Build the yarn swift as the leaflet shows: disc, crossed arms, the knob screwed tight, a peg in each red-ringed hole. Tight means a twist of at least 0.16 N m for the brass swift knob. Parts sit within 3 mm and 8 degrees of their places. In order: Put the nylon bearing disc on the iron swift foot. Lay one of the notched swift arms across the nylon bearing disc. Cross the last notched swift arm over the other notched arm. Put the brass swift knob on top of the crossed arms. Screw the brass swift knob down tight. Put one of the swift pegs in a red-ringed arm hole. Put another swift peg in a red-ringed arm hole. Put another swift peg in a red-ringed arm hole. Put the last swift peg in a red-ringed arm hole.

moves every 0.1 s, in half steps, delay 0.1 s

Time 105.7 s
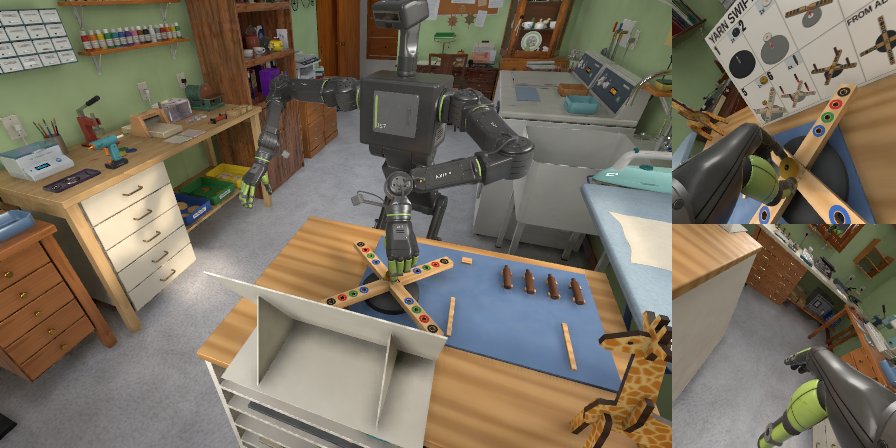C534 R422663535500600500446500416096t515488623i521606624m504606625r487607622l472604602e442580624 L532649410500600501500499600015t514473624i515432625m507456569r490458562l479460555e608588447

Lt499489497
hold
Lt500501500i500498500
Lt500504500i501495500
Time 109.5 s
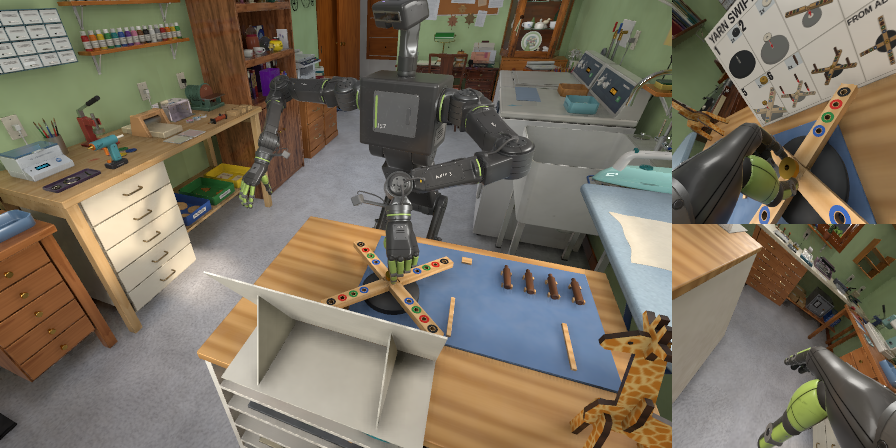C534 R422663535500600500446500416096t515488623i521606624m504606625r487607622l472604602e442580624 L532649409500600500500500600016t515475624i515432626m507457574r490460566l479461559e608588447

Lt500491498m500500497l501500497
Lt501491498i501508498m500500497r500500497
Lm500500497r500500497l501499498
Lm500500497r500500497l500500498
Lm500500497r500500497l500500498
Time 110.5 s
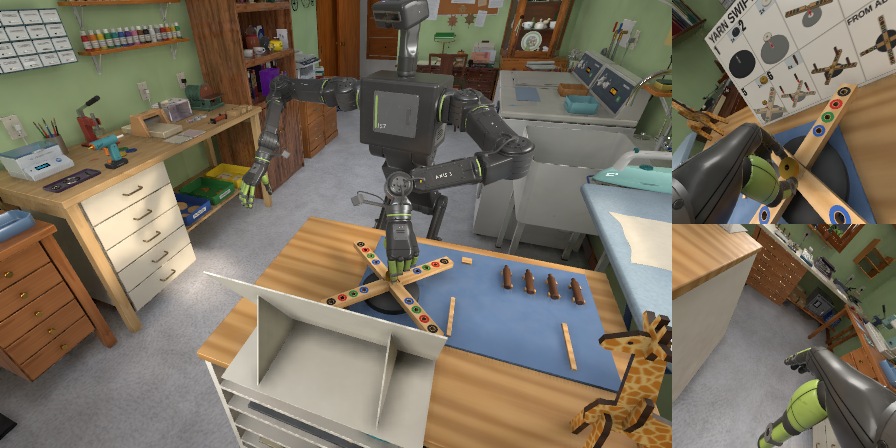C534 R422663535500600500446500416096t515488623i521606624m504606625r487607622l472604602e442580624 L532649409500600501500499600015t516474624i515432625m507456565r490459558l479459553e608588447

hold
hold
Lm500499499r500498499
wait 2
Lt500496499i500504499m500501502r500501501l500500501
Lt500504500i500496500m500501503r500502502l500501502
Lt500505500i500495500r500501503
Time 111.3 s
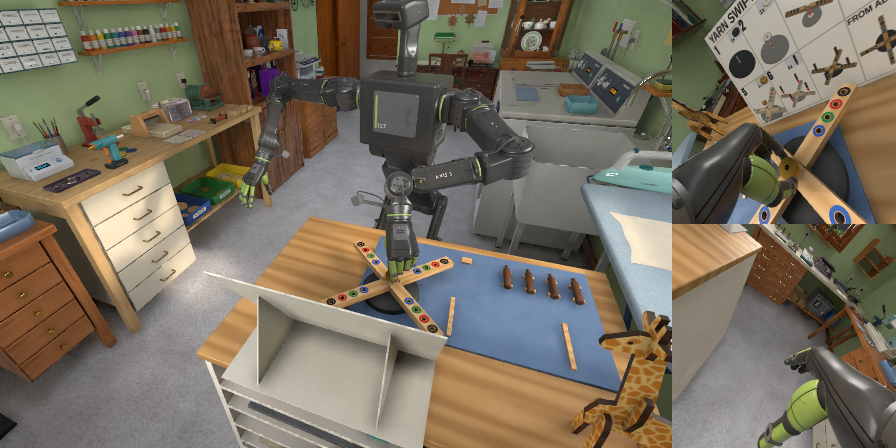C534 R422663535500600500446500416096t515488623i521606624m504606625r487607622l472604602e442580624 L532649409500600501500499600016t515474624i515432625m507455563r490457556l478458551e608588447

Lt501504500m500500502l501500502
Lt502502500i499498500m500500502r500500502l501500502
Li499500500m500500502
Lt501499500i499502500m500500502r500501502
Lt500495500i500505500l500500501
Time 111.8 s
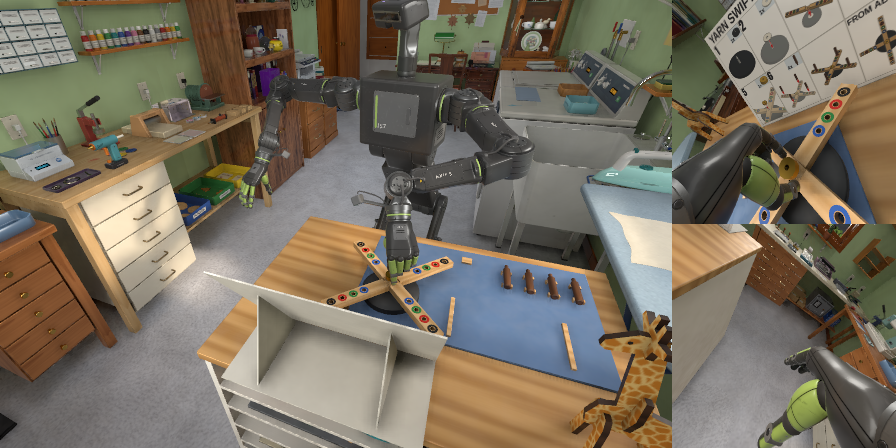C534 R422663535500600500446500416096t515488623i521606624m504606625r487607622l472604602e442580624 L532649410500600501500499600022t517479624i514427625m507456567r490459560l479459554e608588447

Lt500489499i501510499m500500501
Lt500487498i502513498m500500501
Lt498490498
Lt497490498r500500501
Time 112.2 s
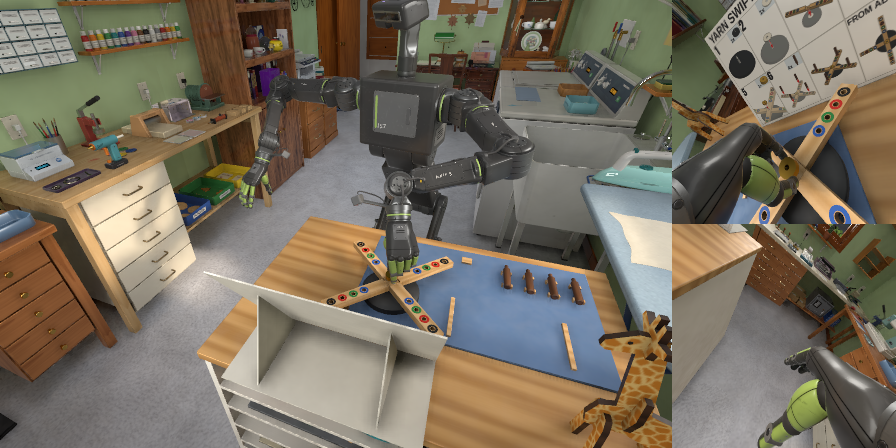C534 R422663535500600500446500416096t515488623i521606624m504606625r487607622l472604602e442580624 L532649410500600501500499600014t517473624i515432625m507456569r490460561l478459555e608588447

Lt496490498i504511498m500500501l500500501
Lt494489497i505511497
Lt494488498i506512497
Lt494487498i505513497
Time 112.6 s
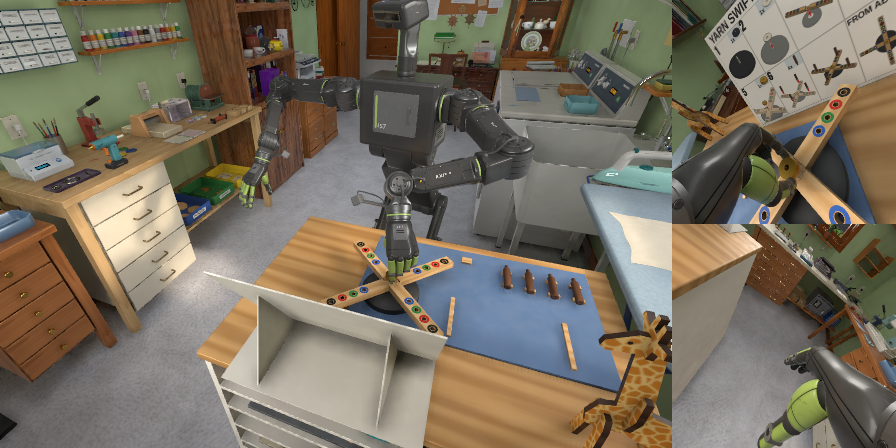C534 R422663535500600500446500416096t515488623i521606624m504606625r487607622l472604602e442580624 L532649409500600500500500600014t512473624i519433626m507456570r490460562l478459556e608588447

Lt496485498i505513497
Lt497485498i503514497
Lt499486498
Lt496498500i503502500
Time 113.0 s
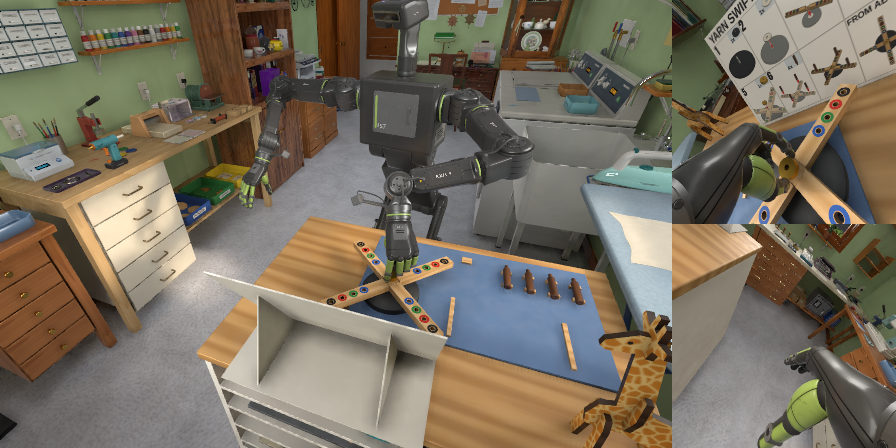C534 R422663535500600499446500416096t515488623i521606624m504606625r487607622l472604602e442580624 L532649410500600501500499600008t503469624i529437625m507456570r490460562l478459556e608588447

Lt495501500i504499500
L504500500t496502500i504498500
Lt501505500i498495500
Lt510509500i490492500
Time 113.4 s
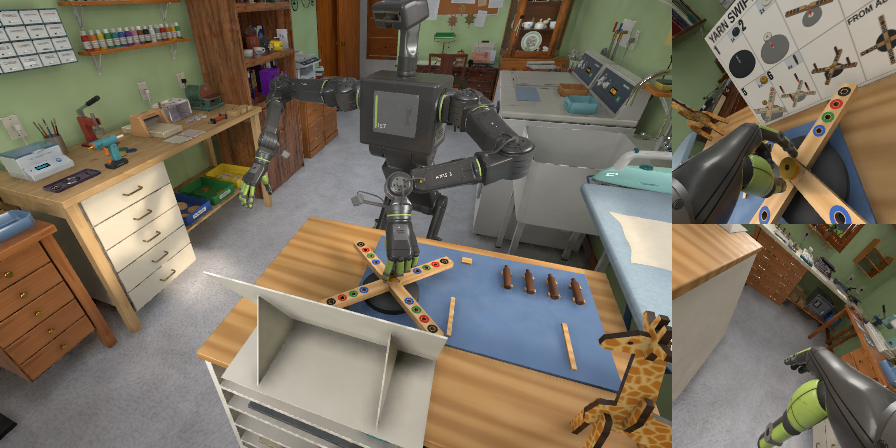C534 R422663535500600500446500416096t515488623i521606624m504606625r487607622l472604602e442580624 L532649409500600501500499600008t496469624i534436626m507456570r490460562l478459556e608588447

Lt517509500i484492500
Lt517506500i485495500
Lt510499499i491501499
Lt504492499i497508499
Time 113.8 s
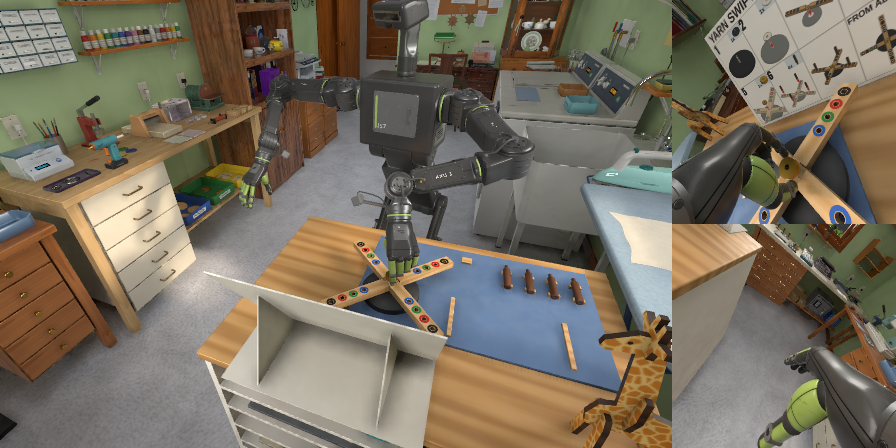C534 R422663535500600500447500416096t515488623i521606624m504606625r487607622l472604602e442580624 L532649409500600501500499600021t515478624i516428626m507456570r490460562l478459556e608588447

Lt501488498i501512498
Lt498489498i502512498
hold
Lt497490498i503511498
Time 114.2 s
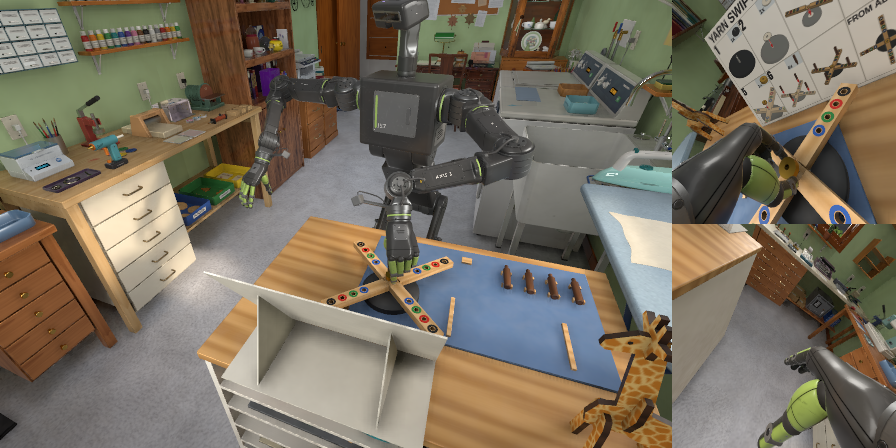C534 R422663535500600500446500416096t515488623i521606624m504606625r487607622l472604602e442580624 L532649409500600501500499600015t516474624i515432625m507456570r490460562l478459556e608588447

Lt495489498i504511498
Lt495488498i506512497
Lt495487498i506512497
Lt496486498i505513497
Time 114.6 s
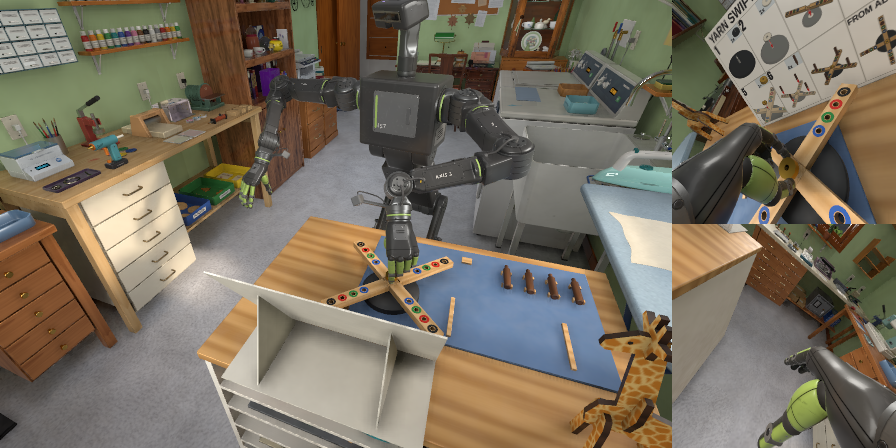C534 R422663535500600500446500416096t515488623i521606624m504606625r487607622l472604602e442580624 L532649409500600500500500600013t510473624i521433626m507456570r490460562l478459556e608588447

Lt497485498i503514497
Lt499486498
Lt496497500i503503500
Lt495500500i503500500
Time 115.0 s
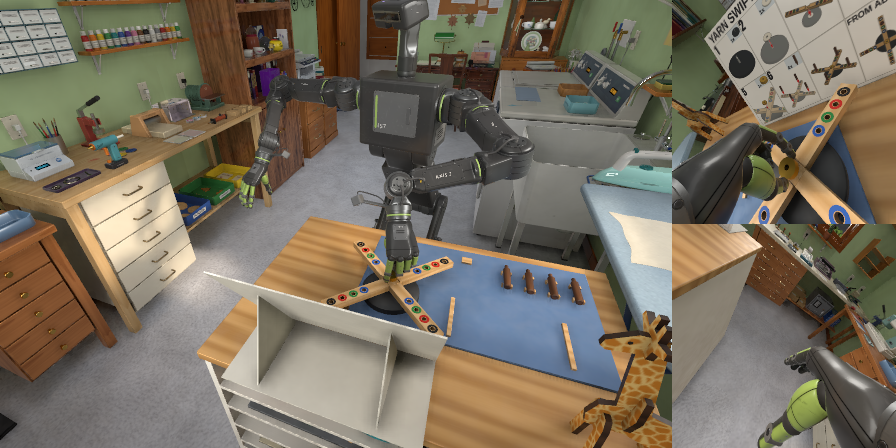C534 R422663535500600500446500416096t515488623i521606624m504606625r487607622l472604602e442580624 L532649410500600501500499600006t502468624i529437625m507456570r490460562l478459556e608588447

Lt495502500i504499500
Lt499504500i501497500
Lt507508500i494493500
Lt515509500i486491500
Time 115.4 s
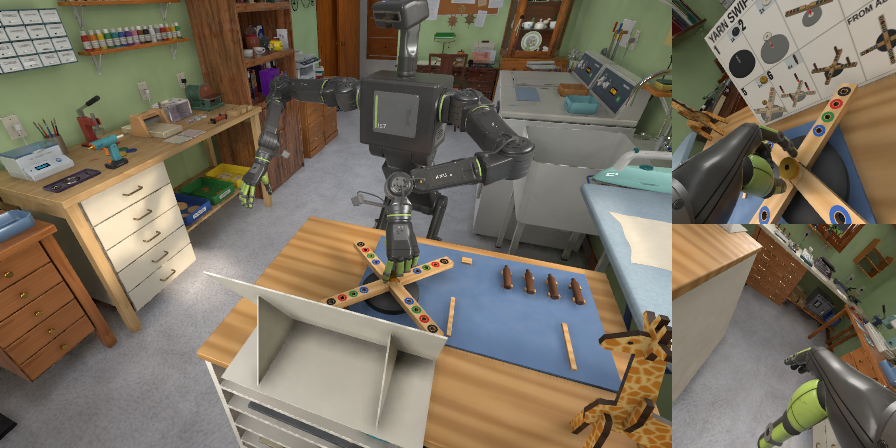C534 R422663535500600500447500416096t515488623i521606624m504606625r487607622l472604602e442580624 L532649409500600501500499600010t497470624i533435626m507456570r490460562l478459556e608588447

Lt518507500i483493500
Lt513502499i488499499
Lt506495499i495506499
Lt502489498i500511498
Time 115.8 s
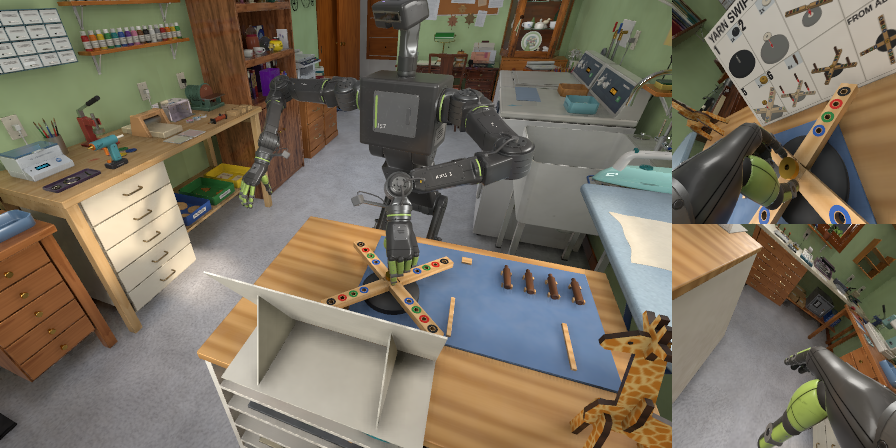C534 R422663535500600500447500416096t515488623i521606624m504606625r487607622l472604602e442580624 L532649409500600501500499600020t516477624i515429625m507456570r490460562l478459556e608588447

Lt501488498i502512498
Lt498490498i502511498
Lt496490498
Lt495489498i504511498
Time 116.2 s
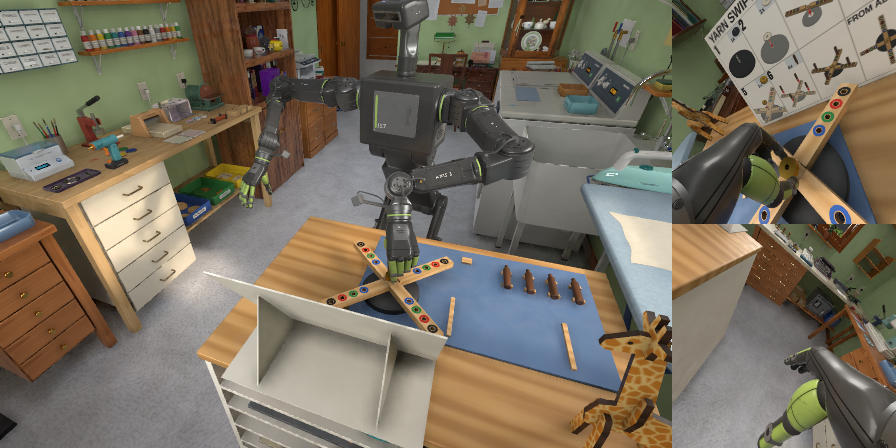C534 R422663535500600500446500416096t515488623i521606624m504606625r487607622l472604602e442580624 L532649409500600501500499600015t516474624i515432625m507456570r490460562l478459556e608588447

Lt494488498i505512497
Lt494487498i506512497
Lt495486498i505513497
Lt497485498i504514497
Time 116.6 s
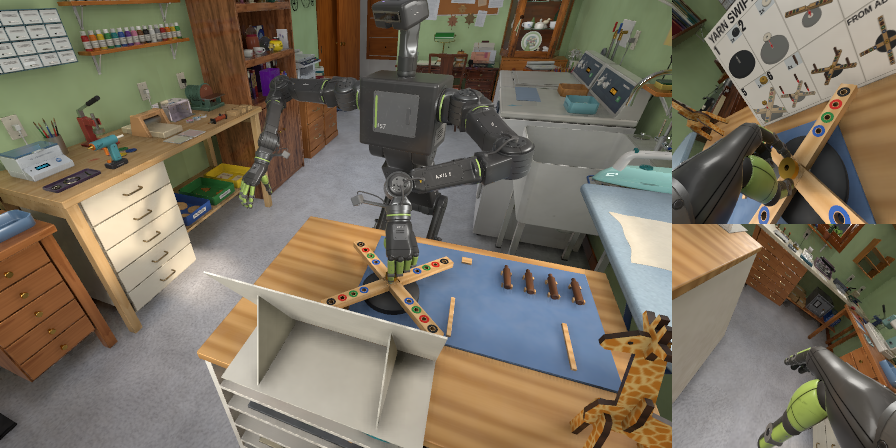C534 R422663535500600500446500416096t515488623i521606624m504606625r487607622l472604602e442580624 L532649409500600501500499600012t507472624i522433625m507456570r490460562l478459556e608588447

Lt498486498i502514497
Lt500486498i500513497
Lt496499500i503502500
Lt495502500i504499500
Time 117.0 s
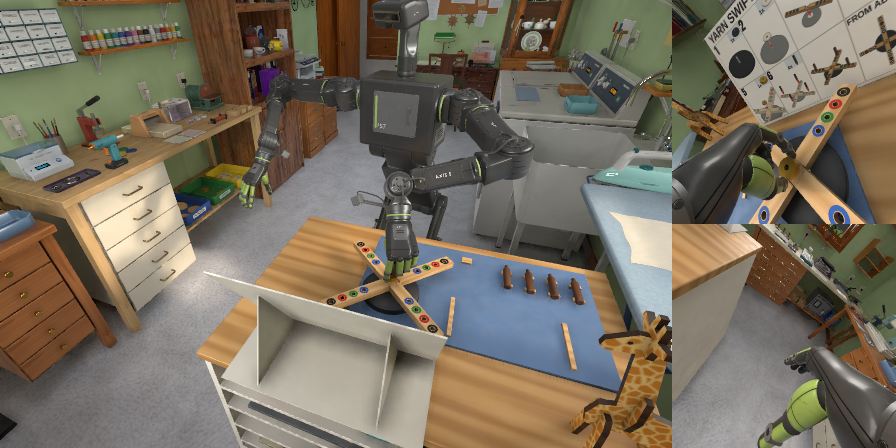C534 R422663535500600500446500416096t515488623i521606624m504606625r487607622l472604602e442580624 L532649410500600501500499600005t501467624i530438625m507456570r490460562l478459556e608588447

Lt497503500i503497500
Lt503506500i497494500
Lt512509500i489491500
Lt517509500i483492500
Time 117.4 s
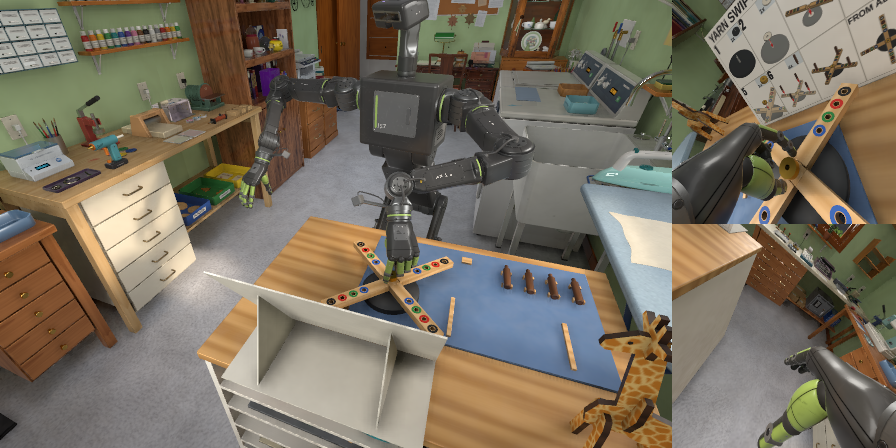C534 R422663535500600500447500416096t515488623i521606624m504606625r487607622l472604602e442580624 L532649409500600501500499600012t499471624i531434626m507456570r490460562l478459556e608588447

Lt516504500i486497500
Lt509498499i492503499
Lt504491499i499509499
Lt501488498i501512498
